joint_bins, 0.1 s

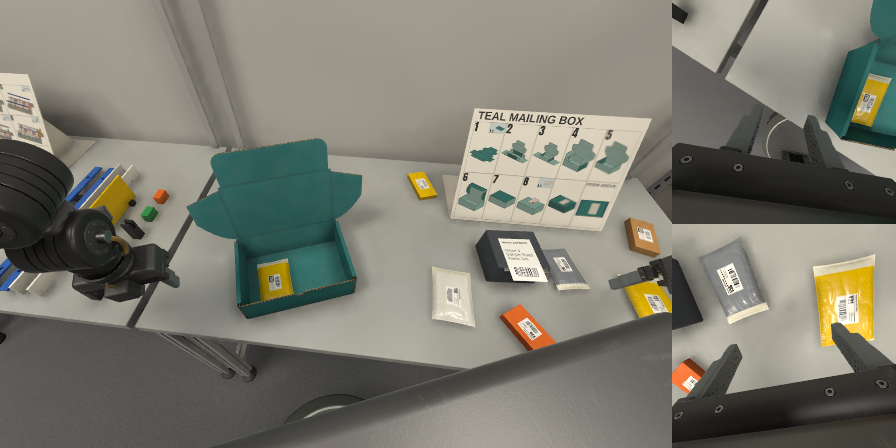R joints 91 114 -103 102 -66 -4 -83, 217 -705 109, 20 -6 -98, -33 -94 -1, 107. L joints 109 36 -118 136 -69 -12 7, 427 245 172, 20 0 -98, 1 -100 0, 50. Torso joints 812. Head -14 52. Camera 122 -19 651, 60 -15 -79, -24 -97 0

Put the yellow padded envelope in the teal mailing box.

127 125 127 105 129 137 113 248 128 128 128 128 128 128 128 116 127 128 128
